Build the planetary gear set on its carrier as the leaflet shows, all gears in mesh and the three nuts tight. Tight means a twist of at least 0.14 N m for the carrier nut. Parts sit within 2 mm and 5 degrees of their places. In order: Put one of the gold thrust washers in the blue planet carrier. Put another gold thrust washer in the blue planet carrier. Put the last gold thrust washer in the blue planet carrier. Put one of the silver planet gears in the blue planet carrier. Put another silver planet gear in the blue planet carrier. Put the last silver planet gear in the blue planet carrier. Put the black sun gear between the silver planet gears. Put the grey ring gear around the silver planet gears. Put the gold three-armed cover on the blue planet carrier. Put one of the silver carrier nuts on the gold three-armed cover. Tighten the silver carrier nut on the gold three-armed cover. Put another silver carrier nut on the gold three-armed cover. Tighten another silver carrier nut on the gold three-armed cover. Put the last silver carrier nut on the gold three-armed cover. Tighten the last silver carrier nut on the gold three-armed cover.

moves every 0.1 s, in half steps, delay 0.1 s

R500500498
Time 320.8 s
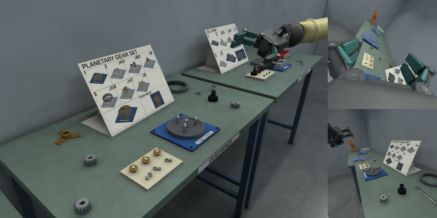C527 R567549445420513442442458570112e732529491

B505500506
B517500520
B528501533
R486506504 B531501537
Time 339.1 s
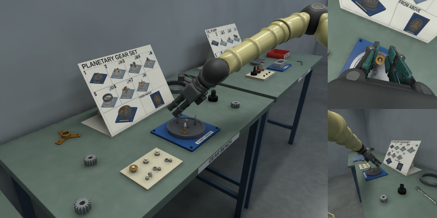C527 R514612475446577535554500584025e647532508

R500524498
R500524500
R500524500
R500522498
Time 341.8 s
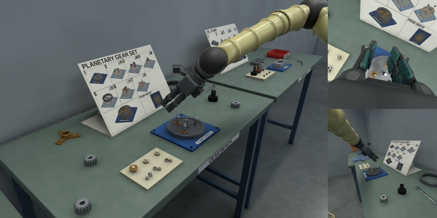C527 R507599462443577529545500589039e640525504

R452484412500478500500
R452490414500478502500e442498476
R452498412498478502500
R454506411498478500500
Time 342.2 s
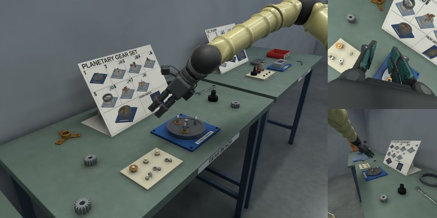C527 R495595440438577519528500596039e624522496

R454510411500478500500
R454514411500478502500
R454524413500478502500
R457534419498478500500
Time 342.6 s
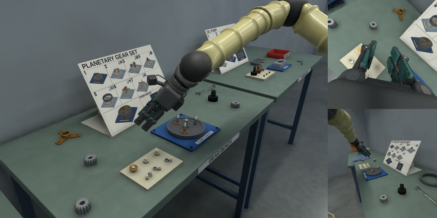C527 R486597423436577510514500599039e613522491

R462544428498482500500
R470550442500486502500e449538485
R481550462500490502500e463538493
R492544483
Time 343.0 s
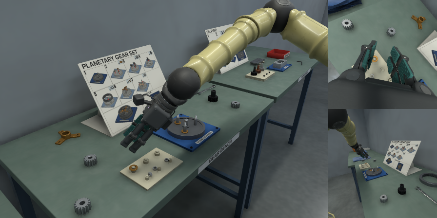C527 R476608407436577500500500600039e597530484

R499526494
R502508498500498500500
hold
hold
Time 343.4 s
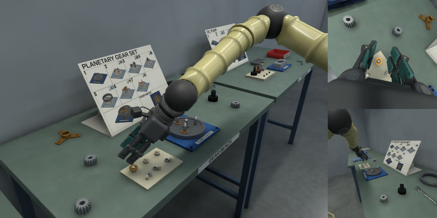C527 R476612405436577499498500600039e596532484

R500516502500500502500
R500532502
R500540502
R500538500
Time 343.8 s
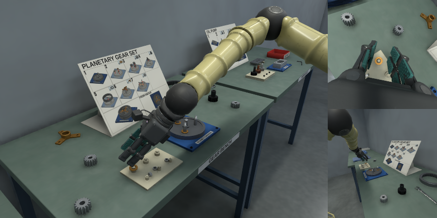C527 R476617406435576499498500600039e595535485

R500526498
R500514500
hold
hold
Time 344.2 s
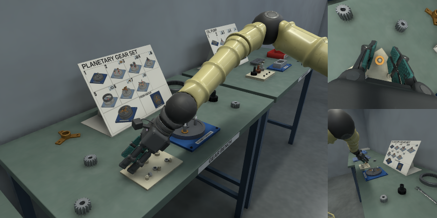C527 R476622406435576499498500600039e594537485

R500500498498500500482
hold
R500500500
hold
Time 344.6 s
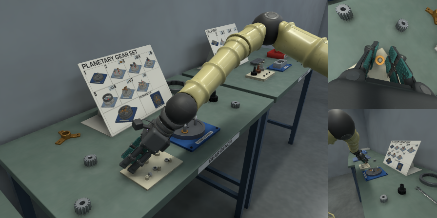C527 R476622406435576498498501600025e594538485

hold
R500500500500500500495
hold
hold
R500480500
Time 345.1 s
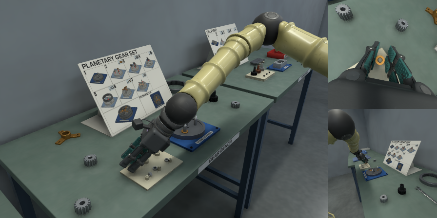C527 R476622406435576498498501600025e594538485

R503460504
R514444516502498500500
R529440532500496500500
R545444552500494500500
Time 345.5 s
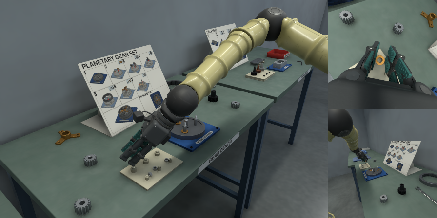C527 R477614407435576498498500600025e598533486

R556454567500492500500
R561466574500492498500
R563474576500492498500e598502553
R565480576500492498500
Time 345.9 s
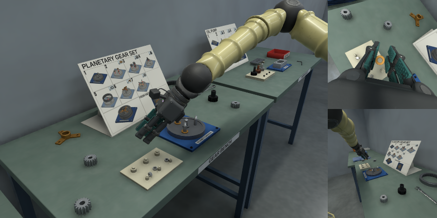C527 R491604423435576494492500600025e622528498

R565486578500492498500
R565490578500490500500
R567494578500490500500
R567498580500492498500
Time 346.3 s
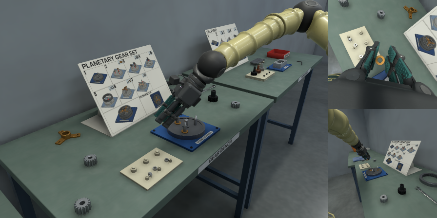C527 R505600440435576490485500599025e645531508

R565502580500492498500e603536532
R565506578500490498500
R565512578500492498500
R560516573500492498500
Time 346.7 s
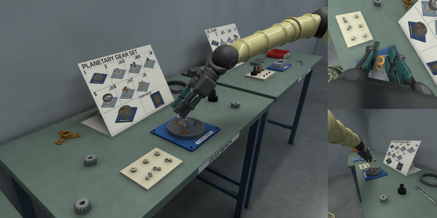C527 R520601457437576485478501598025e668539513

R553522563500492500500
R538528545
R524528527500498498500
R510516511
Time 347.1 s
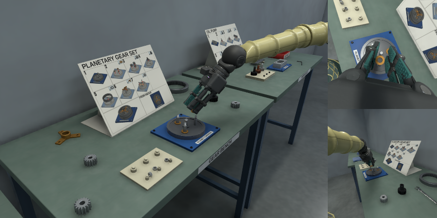C527 R531606469437576482474501597025e680546515

hold
hold
hold
hold
